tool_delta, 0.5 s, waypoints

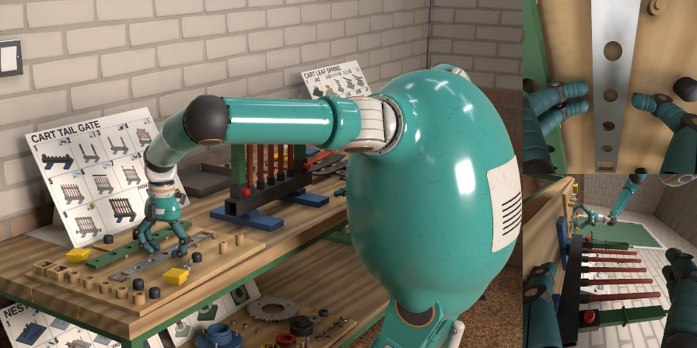R 232 561 1999, -75 -21 -62, 28 -96 -2, 126, tips 0 -75 146, 12 74 147, -12 74 147. L -226 659 1619, 0 100 0, 84 0 -54, 46, tips 0 32 129, 12 -31 131, -12 -31 131. Base. Camera 1523, 0 28 96, 100 1 0

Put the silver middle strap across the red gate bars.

Rt500500500i500500500m500500500 L500500500500500500482t500492500i500511500m500511500
